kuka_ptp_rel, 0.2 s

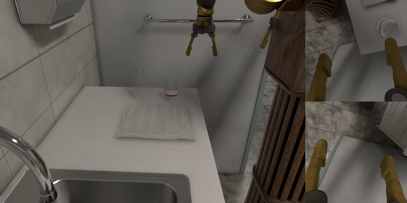R joints 117 1 59 106 111 56 -89, 363 33 259, 0 0 -100, 0 100 0, 100. L joints 150 16 -25 138 5 -7 -35, 282 373 246, 0 -1 -100, 0 100 -1, 100. Torso joints 642. Camera -712 521 538, 88 6 -47, 6 -100 -1

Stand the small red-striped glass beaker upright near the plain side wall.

R: PTP_REL {A1 -0.07, A2 0.10, A3 -0.14, A4 0.02, A5 0.04, A6 -0.05, A7 -0.17}
L: PTP_REL {A1 -0.20, A2 -0.06, A3 0.35, A4 0.05, A5 0.18, A6 0.09, A7 0.12}
